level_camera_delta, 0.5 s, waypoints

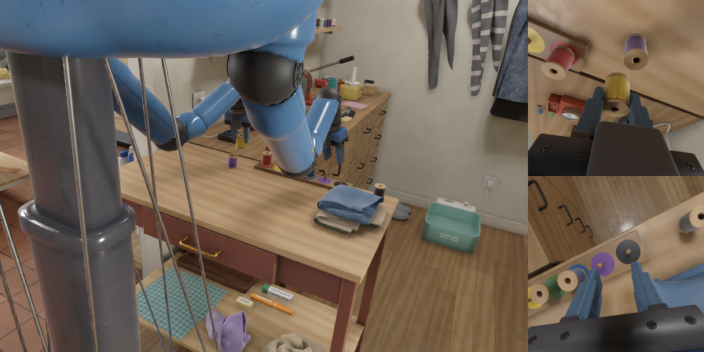R 266 484 1237, 25 93 27, 72 1 -69, 41. L -51 487 1385, 8 93 37, -98 0 21, 34. Base. Camera 1419, 3 42 91, 100 -7 0

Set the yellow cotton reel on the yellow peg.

R639522435499520500500 L630496429500526500494 B500500500
